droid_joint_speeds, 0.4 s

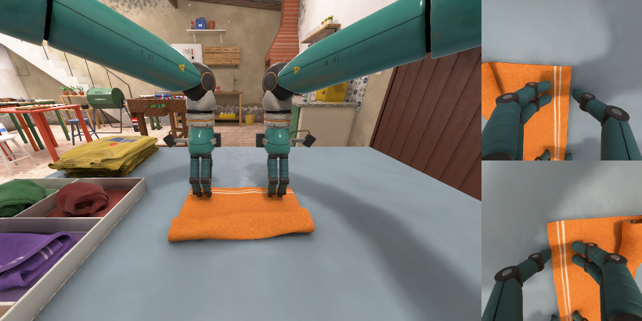R joints 91 26 -91 51 -79 76 43, 561 -81 19, -8 -1 -100, -100 1 8, 31, tips 0 -25 145, 12 23 146, -12 23 146. L joints 94 26 -98 52 -72 72 41, 563 87 18, -8 0 -100, 100 0 -8, 31, tips 0 25 145, 12 -24 146, -12 -23 147. Torso joints 481. Base. Head 0 24. Camera 200 0 250, 91 0 -41, 0 -100 0

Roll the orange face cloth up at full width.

[0.00, 0.03, -0.01, 0.09, -0.01, -0.02, 0.05, 0.97, 0.000, 0.026, -0.007, 0.000, -0.021, -0.004, 0.000, -0.021, -0.004, 0.01, 0.03, -0.01, 0.08, -0.01, -0.02, 0.05, 0.96, 0.000, -0.030, -0.009, 0.000, 0.024, -0.007, 0.000, 0.022, -0.006, 0.000, 0.000, 0.000, 0.000, 0.00, 0.00]
